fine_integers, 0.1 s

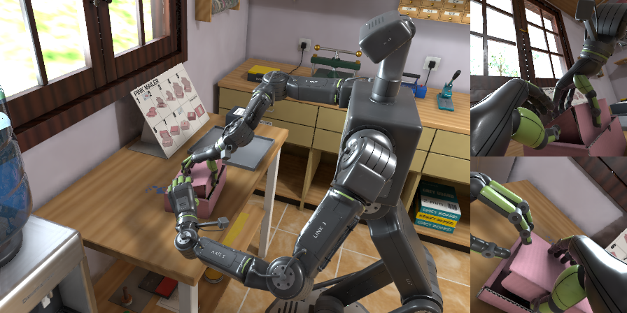R 521 49 921, 10 3 -99, 99 6 11, 83, tips 15 2 124, 21 99 125, 4 101 124, -13 94 121, -27 93 108. L 519 127 938, 23 -90 -37, -46 23 -86, 26, tips 16 -27 124, 21 -68 125, 4 -68 125, -13 -69 122, -28 -71 109. Base. Camera 141 1022 1644, 22 -83 -52, -96 -29 5
52122,4895,92073,21070,22499,1433,8307,1506,172,12442,2113,9888,12511,446,10069,12445,-1254,9440,12099,-2714,9323,10760,51864,12729,93820,8006,-23978,17141,2587,1608,-2726,12396,2120,-6819,12532,388,-6807,12487,-1282,-6891,12162,-2777,-7069,10928,0,0,0

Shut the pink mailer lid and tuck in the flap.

51951,4790,91525,21251,22620,1128,7001,1506,472,12442,2113,9588,12611,444,9579,12544,-1260,9209,12124,-2720,9351,10821,51465,15829,94591,7996,-23973,17140,2757,1508,-2526,12396,2115,-6784,12548,386,-6731,12509,-1287,-6903,12162,-2770,-7041,10889,-1,3,0
